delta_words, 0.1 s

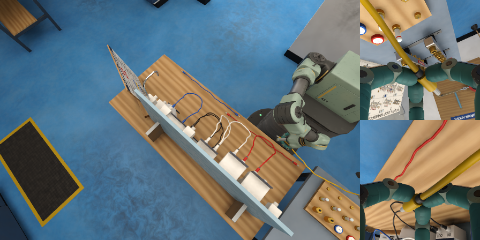R 570 1137 249, -33 92 23, -59 0 -81, 7, tips 0 -15 133, 7 6 129, -6 7 129. L 871 972 -97, 43 74 -51, 72 6 70, 7, tips 0 15 133, 7 -7 132, -5 -9 131. Base. Camera 1301, -5 94 33, 100 5 0

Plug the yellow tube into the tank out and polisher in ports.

R left 18 up 39 away 39 tipaway 3 cw 3 tipleft 2 close 7t500515490i488491489m510490491 L right 2 down 8 away 13 tipaway 0 close 7t500489494i489509491m507510492 B500500500
